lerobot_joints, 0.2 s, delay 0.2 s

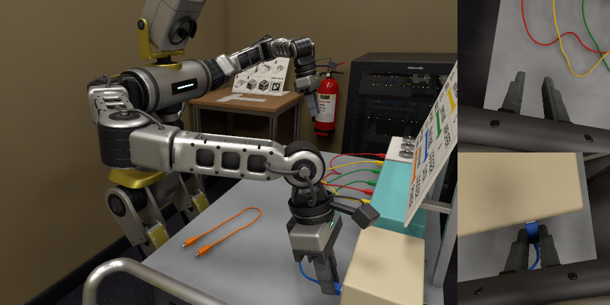R joints 86 38 -92 61 83 -70 24, 626 -301 900, 28 0 -96, 0 -100 0, 15. L joints 130 69 -118 120 94 -81 49, 415 294 1028, 29 1 -96, 1 -100 -1, 25. Torso joints 387. Base. Camera 701 -727 1292, -49 79 -37, 86 51 -3
{"right_j1.pos": 86.4, "right_j2.pos": 38.4, "right_j3.pos": -91.7, "right_j4.pos": 60.8, "right_j5.pos": 82.9, "right_j6.pos": -70.2, "right_j7.pos": 23.9, "right_grip.pos": 14, "left_j1.pos": 129.9, "left_j2.pos": 69.3, "left_j3.pos": -117.5, "left_j4.pos": 120.5, "left_j5.pos": 93.8, "left_j6.pos": -81.4, "left_j7.pos": 49.4, "left_grip.pos": 23, "t1.pos": 386.9, "forward.pos": 0.0, "left.pos": 0.0, "turn_left.pos": 0.0}

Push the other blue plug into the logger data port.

{"right_j1.pos": 86.2, "right_j2.pos": 37.6, "right_j3.pos": -91.5, "right_j4.pos": 59.0, "right_j5.pos": 83.0, "right_j6.pos": -69.9, "right_j7.pos": 22.8, "right_grip.pos": 0, "left_j1.pos": 129.8, "left_j2.pos": 69.1, "left_j3.pos": -117.5, "left_j4.pos": 120.4, "left_j5.pos": 93.8, "left_j6.pos": -81.4, "left_j7.pos": 49.4, "left_grip.pos": 23, "t1.pos": 386.9, "forward.pos": -0.1, "left.pos": 0.0, "turn_left.pos": 0.0}
